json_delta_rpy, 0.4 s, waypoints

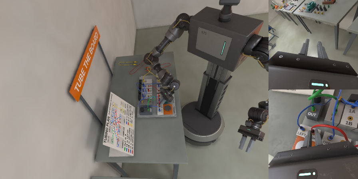R 474 -152 937, 66 -19 -73, -26 -96 1, 11. L 448 467 1087, 86 24 -45, -8 -81 -59, 28. Base. Camera 978 402 2083, -31 -56 -77, -74 65 -18

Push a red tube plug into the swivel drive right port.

{"right": {"position": {"x": 0.4, "y": 0.2, "z": -11.8}, "rotation": {"roll": 0.0, "pitch": 0.2, "yaw": 0.0}, "grip": 0.00}, "left": {"position": {"x": 0.8, "y": 0.0, "z": -0.4}}}
